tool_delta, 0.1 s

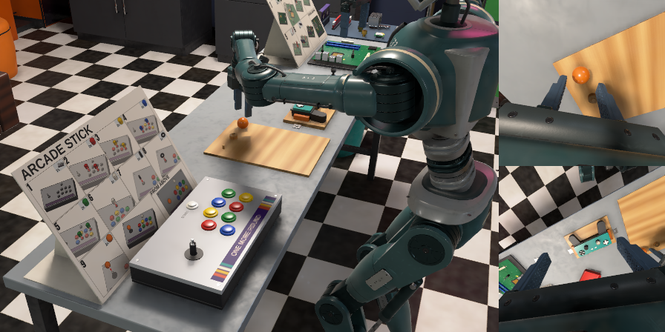R 308 482 1547, 0 100 0, -59 0 -81, 110. L -10 708 1467, 0 100 -1, 51 -1 -86, 49. Base. Camera 1629, 1 53 85, 100 -1 0

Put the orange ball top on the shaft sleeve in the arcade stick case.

R500500500 L499499504501500500500 B500500500
